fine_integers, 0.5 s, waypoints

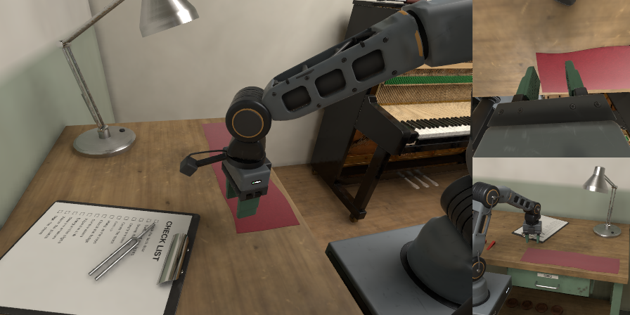R 236 393 61, 1 1 -100, 99 14 1, 46. Camera -117 518 412, 80 -24 -55, -25 -97 6
23556,39277,6081,20620,23662,146,4632

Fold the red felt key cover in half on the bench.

24059,34032,4304,22229,22152,7,4632
